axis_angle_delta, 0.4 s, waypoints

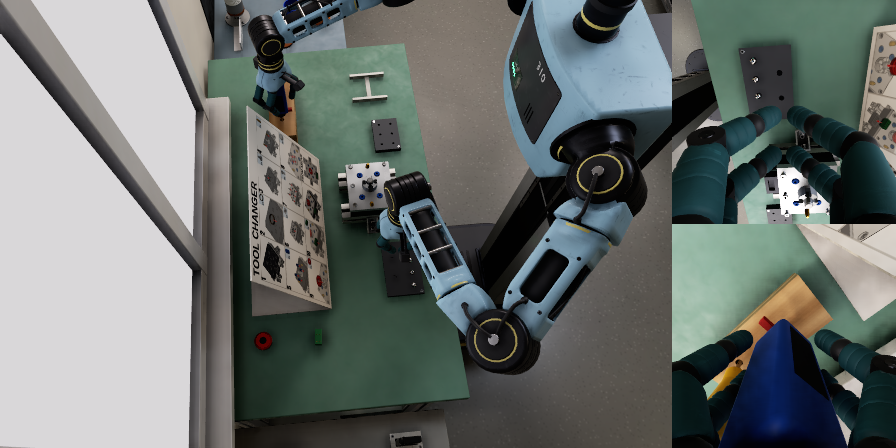R 588 -281 996, 0 0 -100, 64 76 0, 46, tips 19 -31 131, 19 31 131, -19 31 131, -19 -31 131. L 341 146 1034, 0 1 -100, 100 -7 0, 3, tips 19 10 131, 19 -10 131, -19 -9 131, -19 10 131. Base. Camera 482 577 2106, -1 -41 -91, -100 8 -2

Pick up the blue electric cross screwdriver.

right position: 0.0 0.0 -1.1; gripper: 4.6; thumb: 0.0 0.0 0.0; index: 0.0 0.0 0.0; middle: 0.0 0.0 0.0; ring: 0.0 0.0 0.0
left position: 0.0 0.0 0.0; gripper: 0.3; thumb: 0.0 0.0 -0.1; index: 0.0 0.1 0.0; middle: 0.0 0.0 0.0; ring: 0.0 0.0 0.0
base: 0.0 0.0 0.0
